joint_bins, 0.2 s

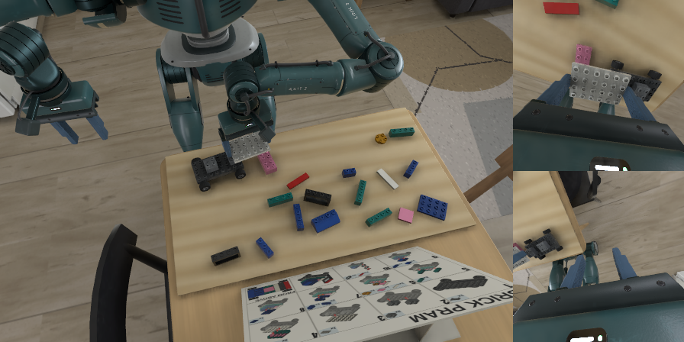R joints 97 71 -85 129 -80 98 -120, 341 -271 242, 0 0 -100, -2 -100 0, 50. L joints 63 26 -78 119 69 -101 100, 334 54 101, 0 0 -100, 21 -98 0, 95. Torso joints 347. Base. Camera 793 21 752, -50 5 -86, 18 98 -4

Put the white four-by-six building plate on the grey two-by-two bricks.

128 128 128 128 128 128 128 117 130 101 124 109 124 126 133 192 128 128 128 128
